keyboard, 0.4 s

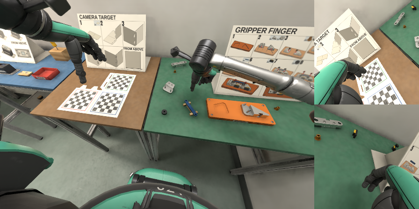R 177 350 376, -1 100 0, 64 0 77, 45, tips 15 17 124, 24 76 126, 6 77 125, -10 40 66, -21 39 60. L -208 190 296, 0 100 0, -17 0 -99, 96, tips 15 12 123, 21 -106 124, 4 -106 125, -13 -107 122, -28 -104 102. Base. Camera 423, -2 80 60, 100 2 0

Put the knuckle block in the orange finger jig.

R> a75 w40 e3 x1
